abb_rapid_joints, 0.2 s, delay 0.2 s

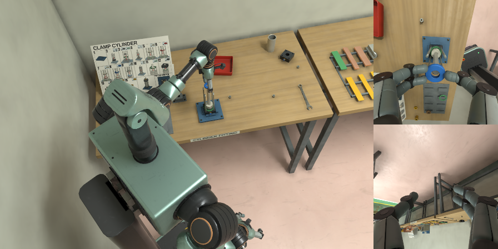R joints -46 -1 122 9 -46 -108, 284 -208 946, 51 12 -85, -23 97 0, 70, tips 0 -44 145, 12 43 147, -12 43 147. L joints 34 18 69 15 -104 53, 576 380 1067, 0 0 -100, -50 -86 0, 29, tips 0 24 129, 12 -21 130, -12 -23 130. Torso joints 943. Base. Camera -69 -425 2317, 28 47 -84, 77 -63 -9
T_ROB_R: MoveAbsJ [-45.7,-0.7,122.3,9.3,-45.8,-108.4], vmax, fine, tool0;
T_ROB_R: g_MoveTo 69.7;
T_ROB_R: Set_thumb [0.0,-44.1,145.4];
T_ROB_R: Set_index [11.5,42.8,146.5];
T_ROB_R: Set_middle [-11.5,42.6,146.7];
T_ROB_L: MoveAbsJ [33.8,17.8,69.1,15.0,-103.8,53.2], vmax, fine, tool0;
T_ROB_L: g_MoveTo 29.0;
T_ROB_L: Set_thumb [0.0,24.0,129.4];
T_ROB_L: Set_index [11.5,-21.3,130.5];
T_ROB_L: Set_middle [-11.5,-23.0,130.4];
Set_torso [943.3];
Set_base [0.0,0.0,0.0];

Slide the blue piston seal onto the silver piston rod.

T_ROB_R: g_MoveTo 69.6;
T_ROB_R: Set_thumb [0.0,-43.4,145.1];
T_ROB_R: Set_index [11.5,42.6,146.6];
T_ROB_R: Set_middle [-11.5,42.5,146.7];
T_ROB_L: MoveAbsJ [33.4,17.6,68.5,14.8,-102.8,53.1], vmax, fine, tool0;
T_ROB_L: g_MoveTo 14.5;
T_ROB_L: Set_thumb [0.0,20.7,128.0];
T_ROB_L: Set_index [11.5,-18.8,129.5];
T_ROB_L: Set_middle [-11.5,-20.2,129.4];
Set_base [0.1,0.0,0.0];
